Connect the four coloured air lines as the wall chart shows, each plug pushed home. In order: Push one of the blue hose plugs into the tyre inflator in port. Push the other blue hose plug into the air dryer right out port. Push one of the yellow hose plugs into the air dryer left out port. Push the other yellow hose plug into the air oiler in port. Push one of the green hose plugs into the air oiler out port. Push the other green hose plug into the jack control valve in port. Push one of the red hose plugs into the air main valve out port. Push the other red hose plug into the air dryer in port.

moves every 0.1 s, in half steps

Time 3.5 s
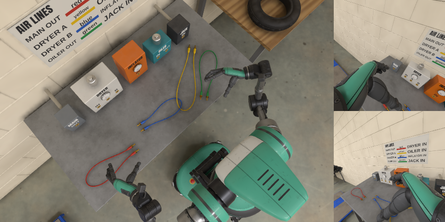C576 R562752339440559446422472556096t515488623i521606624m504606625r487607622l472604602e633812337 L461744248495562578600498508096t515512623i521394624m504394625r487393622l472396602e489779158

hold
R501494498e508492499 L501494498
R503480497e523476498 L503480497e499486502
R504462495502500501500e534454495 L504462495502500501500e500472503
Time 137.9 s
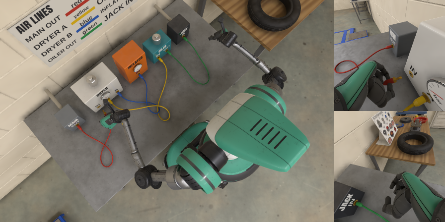C576 R572799436443578526570530565013t517527606i517567608m506543574r490540566l479539559e648787364 L417827321482586547573479565001t517466606i519443608m507455563r490458556l478458551e480795236

L482534522
L490520510
hold
hold
hold
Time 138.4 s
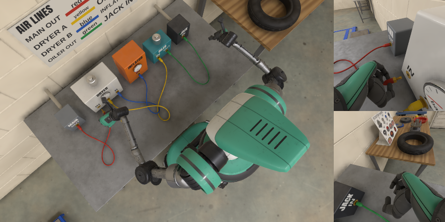C576 R572799436443578526570530565013t517527606i517567608m506543574r490540566l479539559e648787364 L415830323481586547572479567001t517466606i519443608m507455563r490458556l478458551e480795242

hold
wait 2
L496504504497494497500
L490506513494490495500
L486502520493490496500
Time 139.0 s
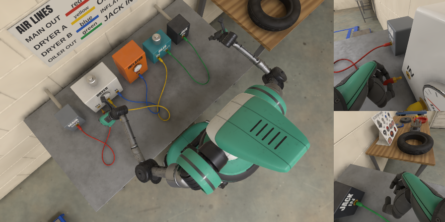C576 R572799436443578526570530565013t517527606i517567608m506543574r490540566l479539559e648787364 L414831324481588545569479569001t517466606i519443608m507455563r490458556l478458551e480795245

L484500520493492496500
L485498516
L488498513499498499500
L489496509
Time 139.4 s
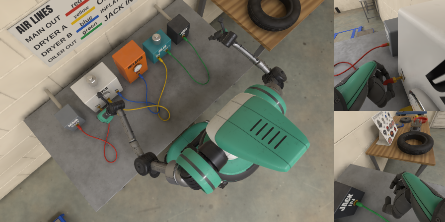C576 R572799436443578526570530565013t517527606i517567608m506543574r490540566l479539559e648787364 L411831328482589541566480573001t517466606i519443608m507455563r490458556l478458551e479793252

L492496509
L492494506501500501500
L492494506503500503500
L493496504
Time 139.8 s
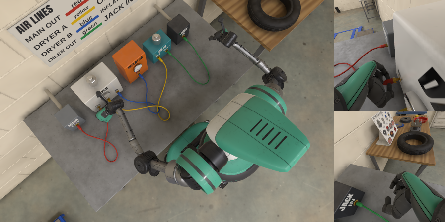C576 R572799436443578526570530565013t517527606i517567608m506543574r490540566l479539559e648787364 L410831329481589541566480573001t516465606i519443608m507455563r490458556l478458551e479792254

hold
hold
L493498510507498507500
L489498517510496512500
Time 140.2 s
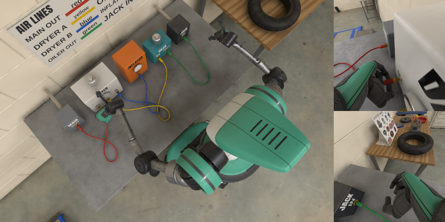C576 R572799436443578526570530565013t517527606i517567608m506543574r490540566l479539559e648787364 L409831329479588543566480573001t515465606i519443608m507455563r490458556l478458551e479792254

L486496520510496512500
L486494520509498508500
L482496525
L479496525
